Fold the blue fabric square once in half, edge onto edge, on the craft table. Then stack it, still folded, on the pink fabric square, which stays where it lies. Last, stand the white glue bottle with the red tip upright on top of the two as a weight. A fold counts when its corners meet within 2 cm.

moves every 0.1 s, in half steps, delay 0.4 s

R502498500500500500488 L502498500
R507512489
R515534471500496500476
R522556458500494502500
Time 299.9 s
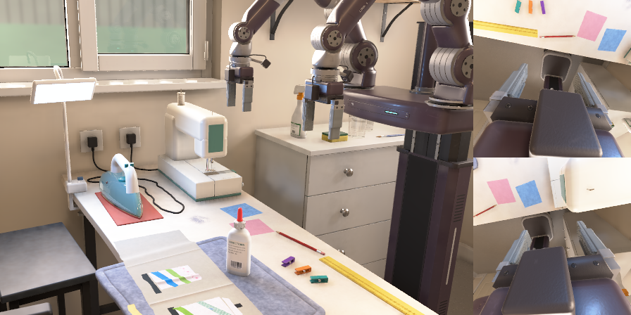C515 R501562622501600500452500588094e551459636 L552564538500600500452500588094e600457553

R525572448500494502487
R521584450500494500500
R512592457498494500491
R501598468498496502500
R494598477498496502493
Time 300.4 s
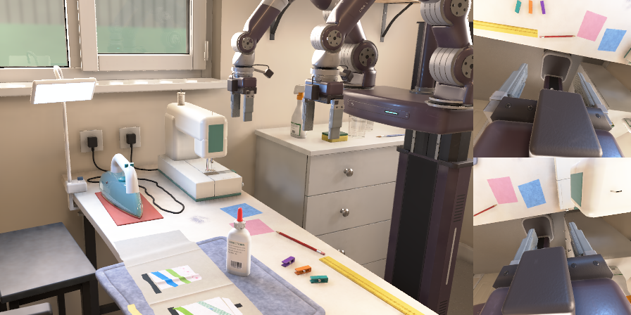C515 R504572615500600500450500587053e549462632 L552564538500600500452500588094e600457553

R490600481
R485600487500498502492
R483600490500496502500
R483598490498496502497
R485584493
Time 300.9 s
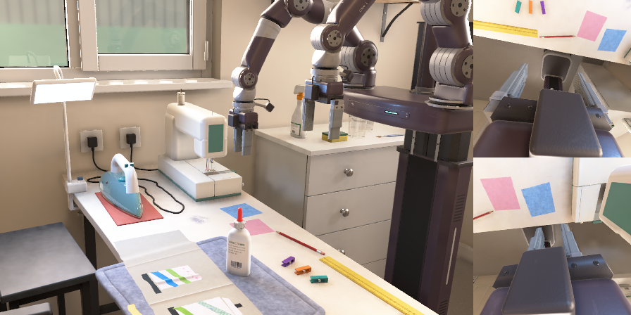C515 R505598605501600500446500584036e540479622 L552564538500600500452500588094e600457553

R488562495
R494536497
R498516498
hold
hold
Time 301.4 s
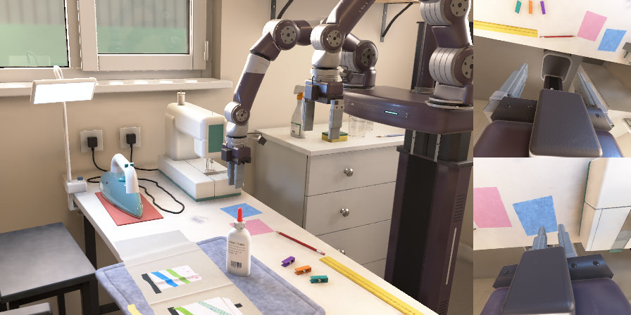C515 R500624602501600500444500583025e531506617 L552564538500600500452500588094e600457553

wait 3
R504496502
hold
hold
R502502500
R504522500
